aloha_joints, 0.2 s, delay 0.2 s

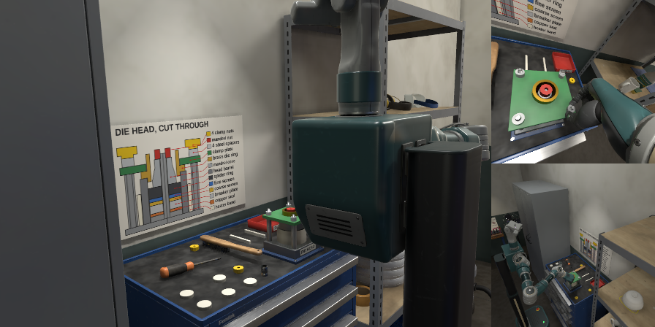R joints 112 103 -121 132 46 -65 80, 410 -382 141, 11 14 -98, 80 -59 1, 3, tips 15 35 124, 16 62 125, 7 45 63, -10 43 56, -22 41 51. Torso joints 848. Base. Camera -296 634 496, 69 -70 -16, -72 -70 -4
[1.947, 1.791, -2.111, 2.301, 0.797, -1.134, 1.391, 0.04, 0.015, 0.035, 0.124, 0.016, 0.062, 0.125, 0.007, 0.045, 0.063, -0.010, 0.043, 0.056, -0.022, 0.041, 0.051, 0.848, 0.000, 0.000, 0.000]

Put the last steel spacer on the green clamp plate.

[1.946, 1.790, -2.110, 2.301, 0.797, -1.134, 1.392, 0.06, 0.015, 0.034, 0.124, 0.016, 0.063, 0.126, 0.007, 0.045, 0.063, -0.010, 0.044, 0.055, -0.021, 0.041, 0.051, 0.848, 0.000, 0.000, 0.000]
